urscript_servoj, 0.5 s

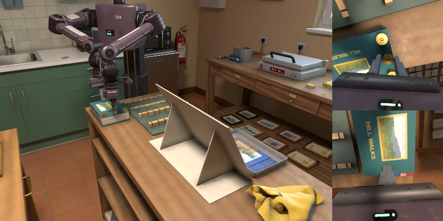R joints 90 2 -109 84 -63 -3 121, 467 85 69, 11 13 -99, 77 -64 0, 0. L joints 95 28 -119 70 -66 13 -105, 581 222 68, 0 0 -100, 85 52 0, 33. Torso joints 825. Base. Camera 1550 837 603, -85 -30 -43, -33 94 0
servoj([1.5775, 0.0403, -1.8988, 1.4577, -1.0986, -0.0500, 2.1170]) # right
rq_move(255) # right
servoj([1.6632, 0.4916, -2.0848, 1.2193, -1.1521, 0.2271, -1.8370]) # left
rq_move(180) # left
set_torso([0.825])
set_base([0.000, 0.000, 0.0000])

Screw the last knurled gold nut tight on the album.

servoj([1.5704, 0.0385, -1.9046, 1.4522, -1.0917, -0.0540, 2.1138]) # right
servoj([1.5359, 0.5358, -1.8539, 1.1794, -1.2732, 0.0780, -0.7505]) # left
set_torso([0.829])
set_base([0.000, 0.000, -0.0003])
